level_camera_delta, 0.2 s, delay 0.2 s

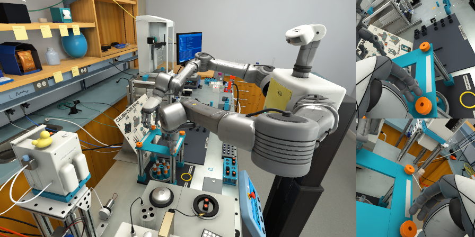R -117 484 860, 0 100 1, -61 0 -80, 39, tips 14 23 134, 26 78 135, 7 79 135, -11 43 71. L -12 486 659, 1 100 -2, 15 -2 -99, 40, tips 14 -23 134, 26 -79 135, 7 -79 135, -11 -43 71. Base. Camera 731, 1 46 89, 100 -3 0

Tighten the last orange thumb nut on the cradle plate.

R497500500499425499499t500500500i500500500m500500500r500500500 L504500502501421501501t500499500m500500500r500500500 B500500500
